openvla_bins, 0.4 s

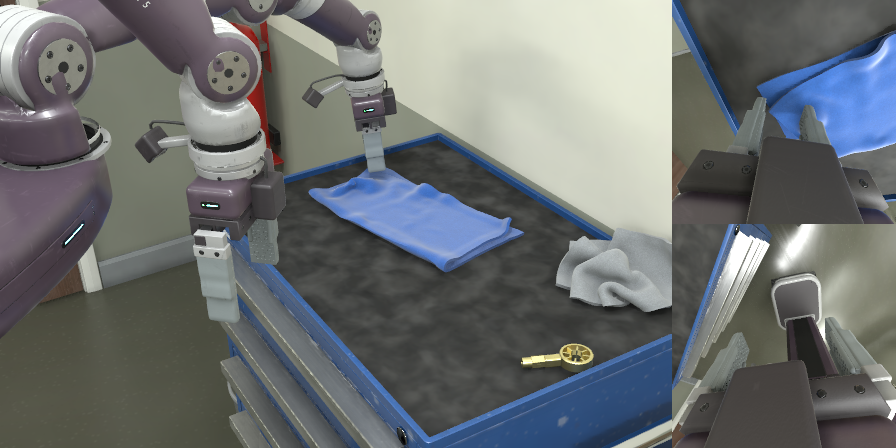R -90 54 897, 6 87 49, -30 49 -82, 94. L 65 -112 1541, 15 85 51, 6 50 -86, 43. Camera 708, -6 -87 -49

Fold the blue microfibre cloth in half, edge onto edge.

128 128 128 128 128 128 255 130 128 130 126 118 122 116
